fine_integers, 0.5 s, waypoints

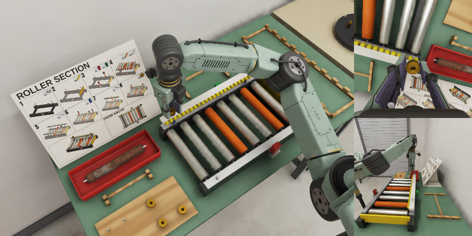R 701 219 1040, 0 0 -100, -29 96 0, 26. Base. Camera 236 486 1815, 46 -29 -84, -55 -84 -2
70084,21892,103976,4649,-31037,36,2578,0,0,0

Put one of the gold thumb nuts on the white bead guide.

72947,19782,101204,12033,-29033,16,1596,0,-7,-1
